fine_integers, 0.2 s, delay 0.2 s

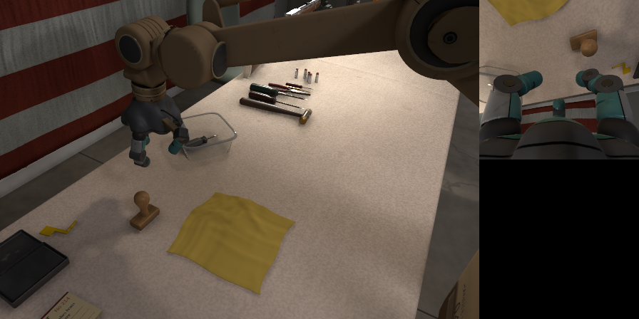R 786 24 885, 8 -3 -100, 74 67 4, 56, tips 0 -38 120, 33 19 120, -33 19 120. Camera 347 454 1297, 39 -70 -60, -86 -51 3
78593,2440,88450,12411,27935,150,5558,0,-3808,11961,3314,1913,11975,-3309,1911,11971

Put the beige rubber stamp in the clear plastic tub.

77355,8859,85648,12507,28279,442,5565,0,-3786,11955,3332,1908,11970,-3326,1905,11966
